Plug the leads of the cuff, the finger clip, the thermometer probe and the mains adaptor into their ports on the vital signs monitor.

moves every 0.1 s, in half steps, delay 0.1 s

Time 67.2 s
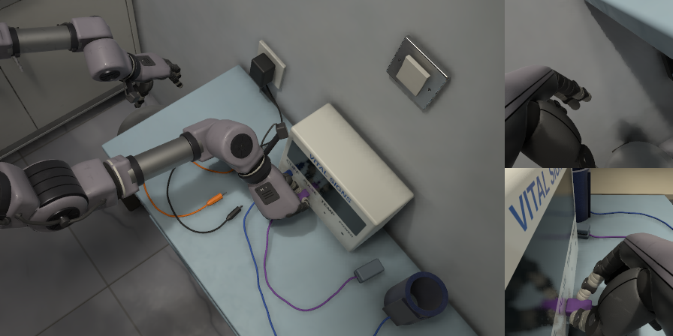C565 R547744344549583526538507408005t517531624i521555625m505545563r488543556l472540550e439695324 L467779426500600500421500439096t515512623i526395624m505394625r484394622l460398603e374696399

hold
hold
R509498504
R510498505
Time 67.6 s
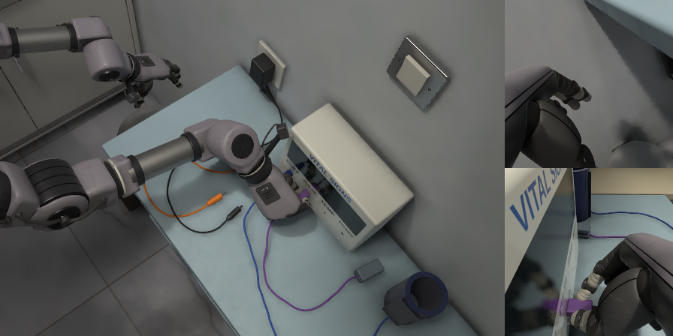C565 R547744344549583526538507408005t516531624i521555625m505545563r488543556l472540550e440695324 L467780426500600500421500439096t515512623i526395624m505394625r484394622l460398603e374696399

R513498506
R514498508
hold
Rt504537482i497466479
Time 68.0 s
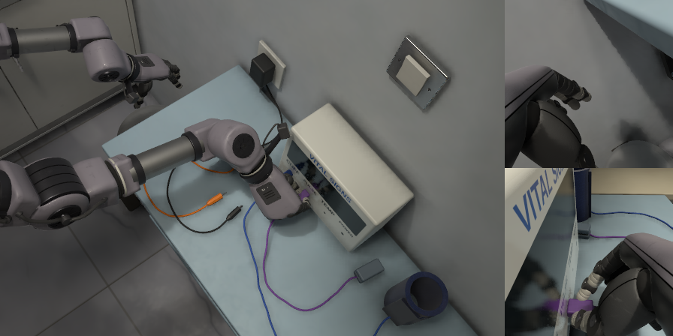C565 R548744344549583526538507408005t516531624i521555625m505545563r488543556l472540550e440694324 L467780426500600500421500439096t515512623i526395624m505394625r484394622l460398603e374696399

hold
R512498509
hold
R508500505t508527490i498473485
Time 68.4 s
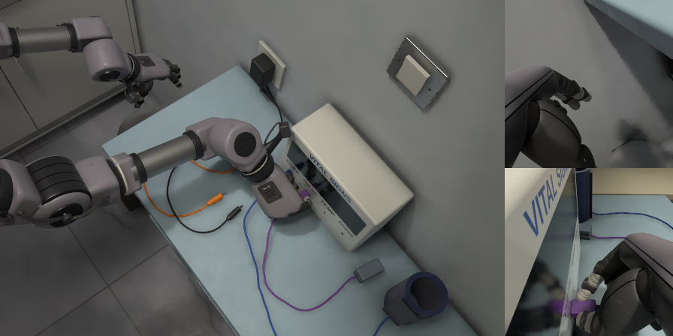C565 R548744345549583526537507408003t511533623i521555625m505545563r488543556l472540550e441694325 L467780426500600500421500439096t515512623i526395624m505394625r484394622l460398603e374696399

R504502502t503509498i499490496
R503502501t500499500i500500499
R500502500i500501500
R499502498t501500500
